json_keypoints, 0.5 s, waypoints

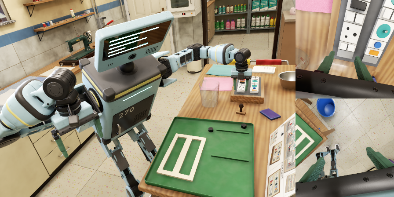R 380 -359 337, 0 0 -100, 0 -100 0, 110. L 325 636 79, -1 0 -100, 89 45 0, 53. Base. Camera 972 -485 757, -73 49 -48, 62 77 -16
{"right": {"points": [380.3, -358.7, 457.2, 380.1, -293.9, 337.0, 380.0, -423.9, 337.3]}, "left": {"points": [325.2, 635.7, 198.9, 357.0, 652.6, 78.8, 292.1, 619.7, 79.1]}, "base": [0.0, 0.0, 0.000]}

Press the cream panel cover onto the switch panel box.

{"right": {"points": [380.2, -359.0, 457.1, 380.1, -294.2, 337.0, 380.0, -424.2, 337.2]}, "left": {"points": [342.9, 530.3, 225.1, 370.6, 545.1, 105.0, 313.7, 516.3, 105.2]}, "base": [-0.1, 0.0, 0.000]}
